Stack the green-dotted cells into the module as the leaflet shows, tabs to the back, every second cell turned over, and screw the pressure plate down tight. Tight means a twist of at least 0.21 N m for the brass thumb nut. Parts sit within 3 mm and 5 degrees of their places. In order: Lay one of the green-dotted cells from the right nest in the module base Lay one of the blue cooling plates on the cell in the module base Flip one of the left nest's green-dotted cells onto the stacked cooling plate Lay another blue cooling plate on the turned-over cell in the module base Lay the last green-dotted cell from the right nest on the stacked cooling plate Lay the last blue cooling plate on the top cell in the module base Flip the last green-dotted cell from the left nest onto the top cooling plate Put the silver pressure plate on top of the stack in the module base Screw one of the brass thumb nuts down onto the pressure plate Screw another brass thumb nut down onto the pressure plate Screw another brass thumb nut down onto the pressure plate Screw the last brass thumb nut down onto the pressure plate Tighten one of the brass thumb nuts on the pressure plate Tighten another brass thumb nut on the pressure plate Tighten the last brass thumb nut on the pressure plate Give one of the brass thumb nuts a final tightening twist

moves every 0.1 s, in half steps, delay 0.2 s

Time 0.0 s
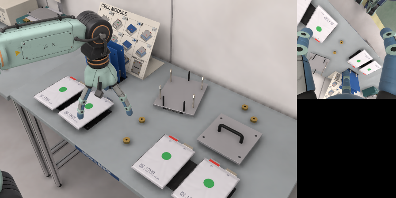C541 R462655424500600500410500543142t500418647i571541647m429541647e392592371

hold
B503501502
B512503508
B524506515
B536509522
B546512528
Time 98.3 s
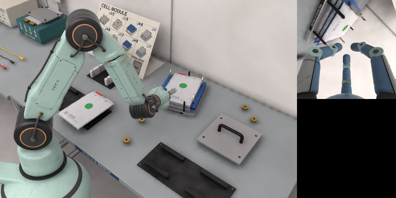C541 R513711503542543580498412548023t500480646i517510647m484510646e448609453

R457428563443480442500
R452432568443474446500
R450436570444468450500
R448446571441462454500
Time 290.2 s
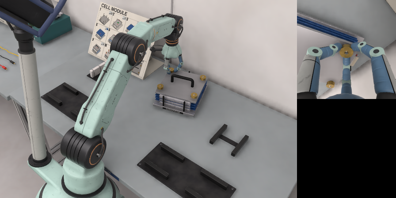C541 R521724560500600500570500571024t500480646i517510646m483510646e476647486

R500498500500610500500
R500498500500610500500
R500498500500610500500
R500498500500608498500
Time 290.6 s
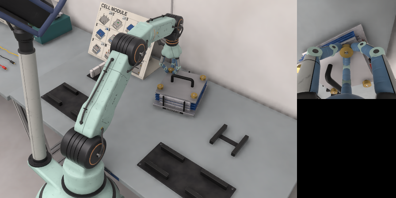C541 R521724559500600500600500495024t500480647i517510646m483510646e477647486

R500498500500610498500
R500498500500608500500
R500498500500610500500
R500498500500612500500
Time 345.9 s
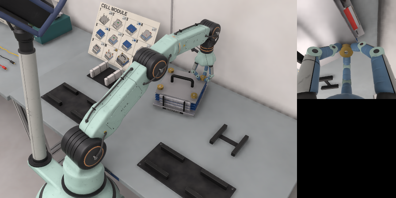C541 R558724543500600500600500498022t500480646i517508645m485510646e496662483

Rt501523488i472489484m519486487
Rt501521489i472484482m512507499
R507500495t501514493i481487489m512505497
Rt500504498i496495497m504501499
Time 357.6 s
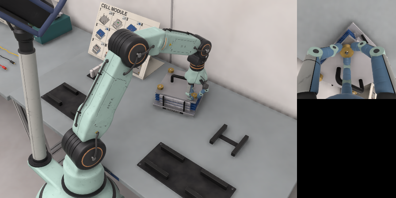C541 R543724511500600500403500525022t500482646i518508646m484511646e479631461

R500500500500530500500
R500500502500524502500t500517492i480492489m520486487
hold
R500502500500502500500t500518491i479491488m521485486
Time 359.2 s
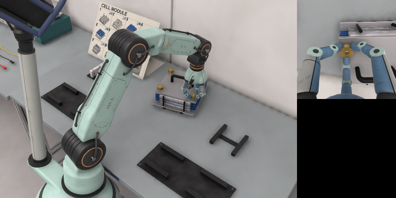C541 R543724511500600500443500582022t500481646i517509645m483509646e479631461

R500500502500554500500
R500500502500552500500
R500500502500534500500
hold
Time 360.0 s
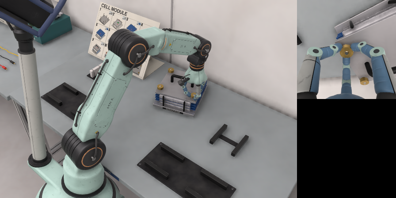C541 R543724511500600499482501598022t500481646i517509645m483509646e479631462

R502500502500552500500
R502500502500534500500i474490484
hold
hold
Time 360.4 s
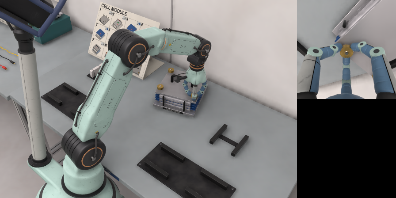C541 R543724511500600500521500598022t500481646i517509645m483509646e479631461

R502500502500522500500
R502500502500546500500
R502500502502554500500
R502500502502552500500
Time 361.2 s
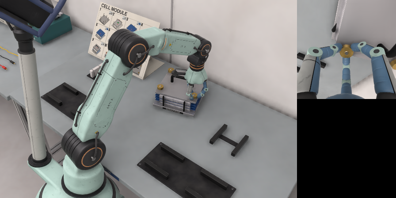C541 R543724511500600500560500580022t500481646i516509645m483509646e479631462

R502500502500522500500
R502500502500546500500
R502500500500556500500
R502500500500552500500
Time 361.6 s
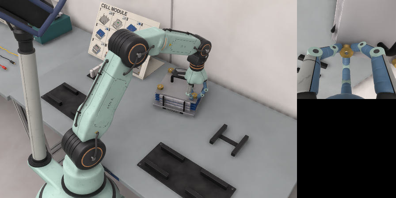C541 R543724511500600500570500572022t500481646i516509645m483509646e479631462

R502500500500532500500
hold
hold
R502500500500524500500
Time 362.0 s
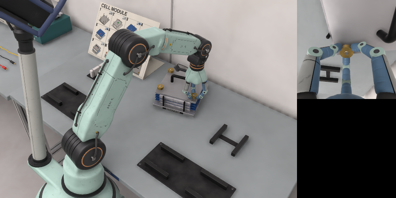C541 R543724511499600500588501548022t500481646i516509645m483509646e479631462

R502500500500546498500
R502500500500554498500
R502500500502552500500
R502500500502532500500
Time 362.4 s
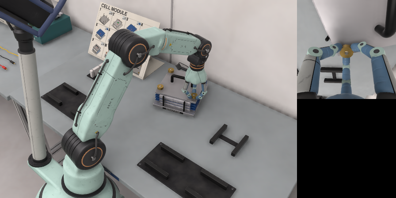C541 R543724511500600499595500532022t500481646i516509645m483509646e479631462

R502500500500510500500
hold
hold
R500500500500516500500i473491484m526480480
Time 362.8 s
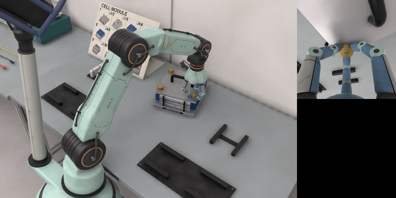C541 R543724511500600500600500508022t500482646i517508645m484510646e479631462

R500500500500534500500
R500500500500540500500
R502500500500538500500i472494485m524478481
R502500500500524500500
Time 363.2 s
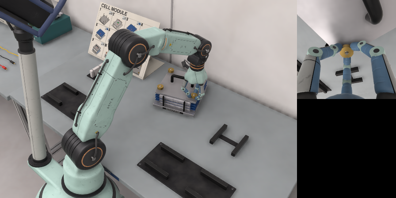C541 R543724511500600500600500492022t500482646i518506645m485512646e479631462

Ri470498485m522475481
hold
Ri470499485m520474481
R500500500500506498500
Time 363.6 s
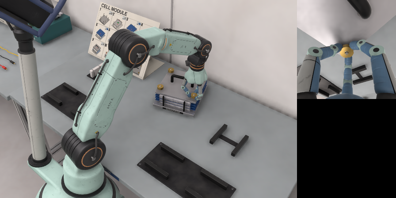C541 R543724511499600500598500479022t500482646i519505645m486513646e479631462

R500500502500526498500i469500485m520473481
R502498502500544500500
R502498500500534500500i469501485m519471481
R500500502502514500500
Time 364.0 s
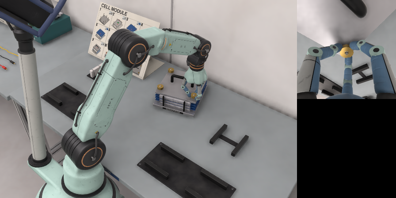C541 R543724511500600499593500463022t500481646i517509645m488514646e479631462

Ri473496486m516469481
R500498502500504500500
Rm515468480
Rt500518492i481493491m514475486
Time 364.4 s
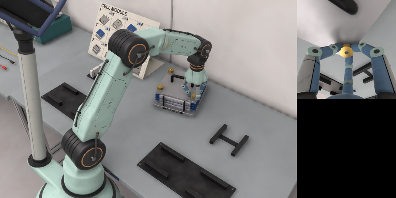C541 R543724511500600500591500459022t500480646i516510645m489514645e479631461

Rt500506498i493499498m506493497
Rt500499500i501501500m499501500
Rt500497500i502502500m497501500
Rt500495500i503503500m495501500
Rt500491499i508506500m488502500
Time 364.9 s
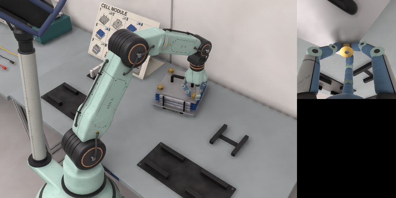C541 R543724511500600500591500458026t500479647i518510646m488516646e479631461

Ri506504500m487502500
Rt500496500m490499501
Ri502501500
Rm499498500
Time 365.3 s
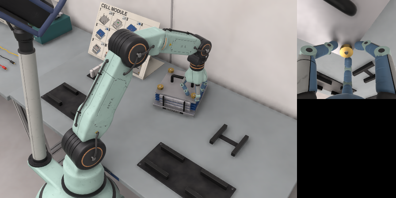C541 R543724511500600500590500457044t500470646i525515646m475518646e479631461

R500498500
R500486502500496500500
R497468507502492498500
R491450520503480495500
R481440535503464495500
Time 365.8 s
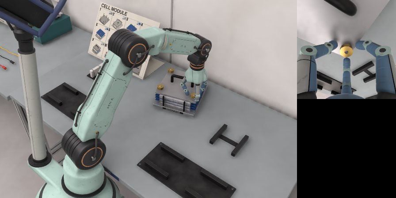C541 R543722512500600500591500459044t500470647i526515646m474516646e478630461

R471450561501452496500
R460466583500442498500
R452484598500436500500
R451496604500436500500
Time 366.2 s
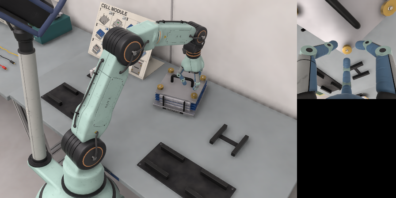C541 R538710522503600502599497488044t500470647i526515646m474516646e475629463

R451506606498436500500
R451516602498438500500
R455530592498446502500
R463542574496454503500
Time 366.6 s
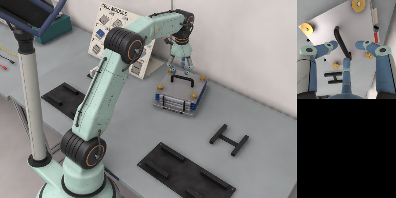C541 R528710545502600502593497536044t500470647i526515646m474516646e475637476

R477544550498468502500
R490540526500482502500
R497532509
R498528502500498500500
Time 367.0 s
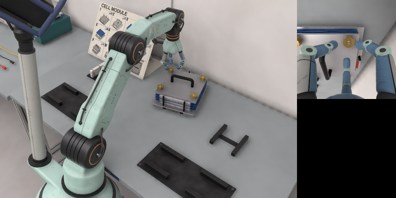C541 R521718559500600500578500562044t500470647i526515646m474516646e476646485

R500518500
R500510498
R500504498
hold
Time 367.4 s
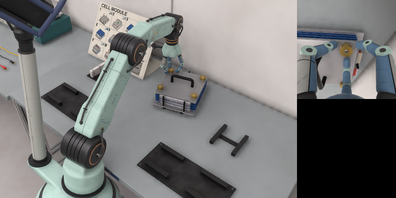C541 R521724560500600500577500564044t500470647i526515646m474516646e476647486

hold
Rt500506500i497498501m503497501
hold
Rt500506500i497497500m504497500
Rt500506500i495497500m505497500
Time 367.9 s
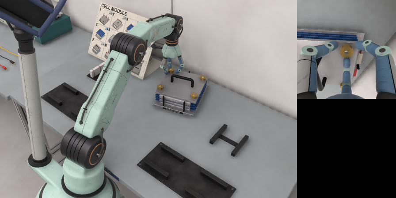C541 R520724559500600500577500564039t500474647i524514647m476514647e476647486

Rt500505500i495497500m505497500
Rt500506500m505497500
Rt500501500i495497500m505497500
Ri495497500m503499500
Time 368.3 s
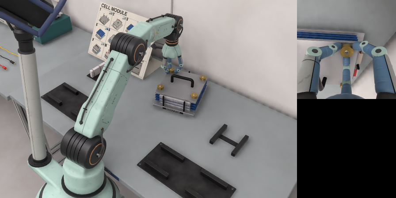C541 R520724559500600500577500564027t500480647i519511647m481511647e476647486

Rt500503499i498499499m503499499
R500502502500502500500t500513495i488493494m512493494
R500502502500506500500t500520491i479488487m522487487
R500500502500510500500t500520490i479488487m522487486
R500500502500518500500t500521489i477487485m524487485
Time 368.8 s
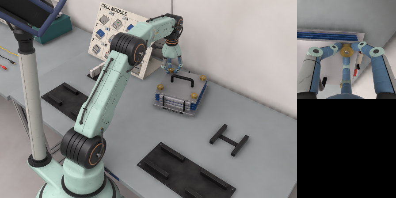C541 R520724559500600500578500562023t500481647i517510647m483509647e476647486

R500500502500528500500t500523488i475485483m526486483
R500500502500534500500t500524487i473485482m526485482
R500500502500536500500i472486482m525483482
R499500504500534500500i471488482m523482483
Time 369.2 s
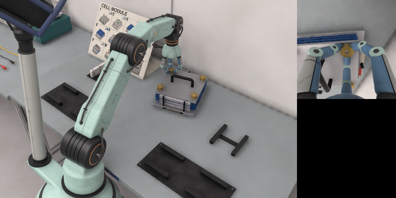C541 R521724559500600500587500550022t500481647i518508646m485510646e476647486

R499498504502532500500
R501498504502524500500i469491482m520480484
Rm520478483
R500498502
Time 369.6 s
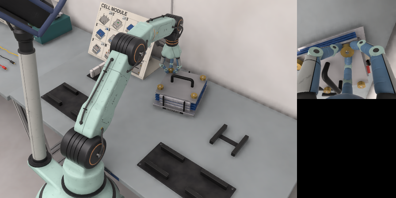C541 R520724559500600500596500526022t500482647i519505646m486513646e476647486

Ri470494483m521476482
R500498500500502500500
Ri470495483m521475482
hold
Ri469496483m520474482
hold
R502498500t501523487i469497483m519473482
hold
Rt501524487i469497483m519472481
hold
Rt501524487i469498483m520472481
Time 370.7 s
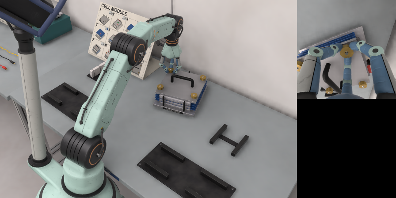C541 R520724560499600500597501526021t500482647i518506646m485512646e476647486

R502498500500506500500
R502498500500526500500t501523487i468499483
R502498500500544498500
R502498498500534498500
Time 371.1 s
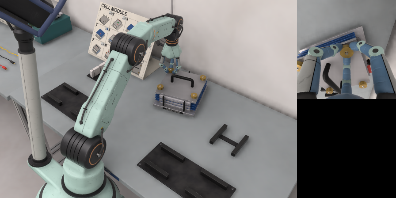C541 R520724560499600500598501522021t500482647i518506646m484510646e476647486

Rt501523487i468502483m520471480
Rt501523487i467504483m519469480
hold
Rt501518491i474502488m517476485
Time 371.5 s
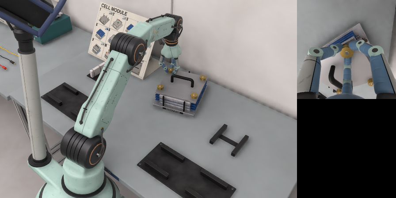C541 R520724560500600500600500505022t500482646i518504646m484512646e476647486

Rt500506497i492499497m506493496
Rt500499500i501500500m499500500
Rt500497500i502502500m497501500
R502498500t500496500i503504500m495502500
Rt500489499i508509500m489504500
Rt500489499i508510500m492502500
Rt500493500i504508501
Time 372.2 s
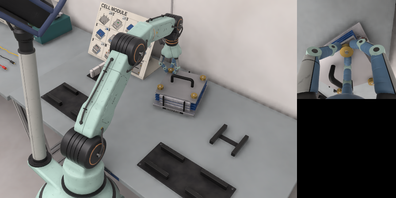C541 R521724560500600500600500504028t500478647i522504646m482514646e476647486

Rt500499500m498499500
Ri498502500
R500498500t500501500
R500484498502498500500i499500500
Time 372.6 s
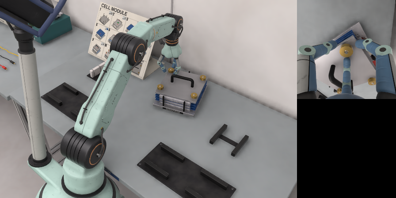C541 R521724559500600500600500504045t500469646i527515647m474515647e476647486

R497468496504494499500
R494450485506484497500
R487440470507474495500
R478446445505466495500
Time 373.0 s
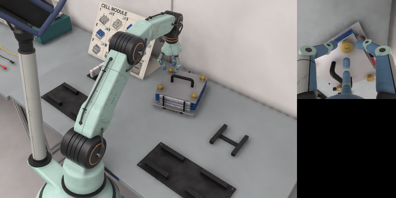C541 R520717558501600502600498510044t500470646i526515647m474515647e475643483

R466464422500460498500
R460488411496458499500
R460508407494458501500
R463528417492462503500
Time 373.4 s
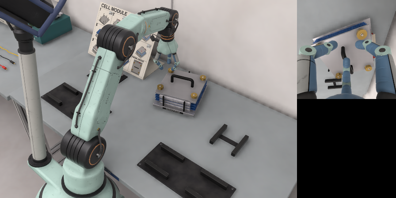C541 R513709543503600505593495538044t500470646i526515647m474515647e467628468

R472542437492468503500
R484544460492478503500
R493538479494488503500
R497532494
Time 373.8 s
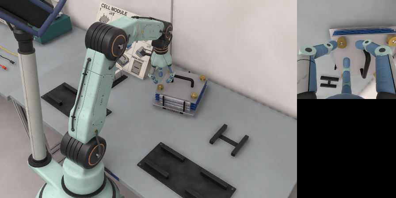C541 R507717528501600501581499559044t500470646i526515647m474515647e463623460

R498526498
R498518500
R500510500
R500506500
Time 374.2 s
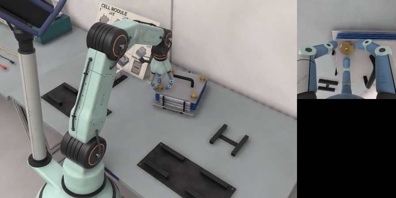C541 R507723527500600500580500560044t500470646i526515647m474515647e464624461

hold
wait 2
Rt500504500i495498500m504497500
hold
Rt500504500i495498500m504498500
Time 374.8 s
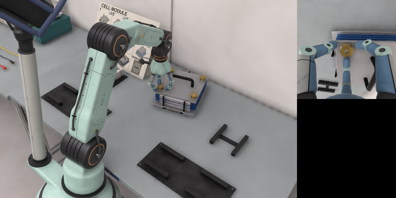C541 R507723527500600500580500560044t500470646i526515647m474515647e464624461

Rt500504500i496497500m504498500
Rt500504500i496497500m504498500
Rt500504500i496497500m504498500
Rt500504500i495497500m504498500
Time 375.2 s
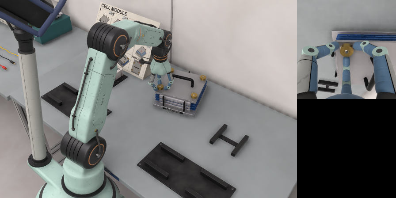C541 R507723527500600500580500560032t500475646i520512647m479512647e464624461

Rt500504501i499500500m504498500
Rt500504500m501500500
Rt500507497i488493494m510494495
Rt500513493i479488488m518489489
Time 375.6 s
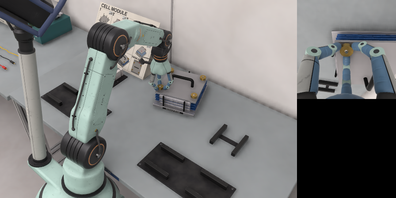C541 R506723527500600500580500560026t500480647i519511647m482511647e464624461

Rt500514492i478487487m520488488
hold
R500500500i480488488
R500500500500504500500
R500500500500510500500i480488489m518489490
R498502500500518500500
